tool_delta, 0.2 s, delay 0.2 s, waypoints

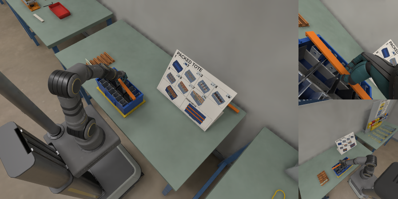R -169 908 690, -2 100 -2, 75 2 66, 14, tips 14 24 105, 14 51 106, 4 50 105. Base. Camera 1031, 0 85 52, 100 0 0

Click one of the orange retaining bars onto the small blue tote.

R501502497501501499486t501524491i502482493m500493498 B500500500
